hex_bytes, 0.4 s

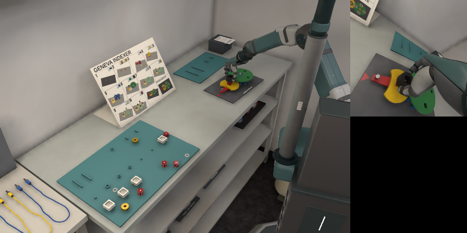R 285 883 1522, 0 100 0, -47 0 89, 25, tips 16 19 124, 15 74 125, 7 45 63. Base. Camera 960, 0 60 80, 100 1 0

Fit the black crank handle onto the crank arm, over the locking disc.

802802829800800800E52800800800800800800800800800800800800
